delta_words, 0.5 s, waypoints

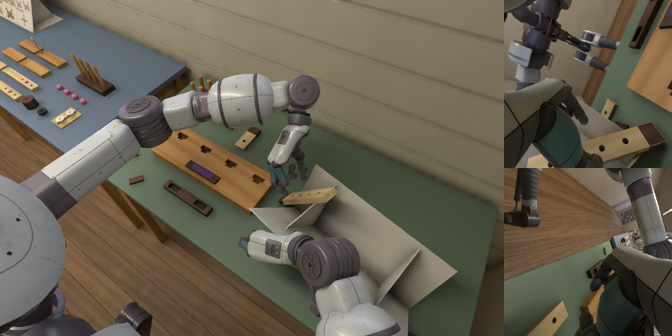R 27 720 279, 9 87 49, -98 -1 20, 25, tips 24 26 133, 25 90 135, 9 55 92. L 102 697 451, 34 85 -41, 74 2 67, 37, tips 21 -18 153, 22 -97 154, 9 -54 93. Base. Camera 1637, -2 81 59, 100 3 0

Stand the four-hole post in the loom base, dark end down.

R right 0 tipaway 0 close 1t500500500i500500500m500499500 L right 22 down 13 near 9 tipaway 1 cw 3 close 1t500500500i500500500m500500500 B500500500
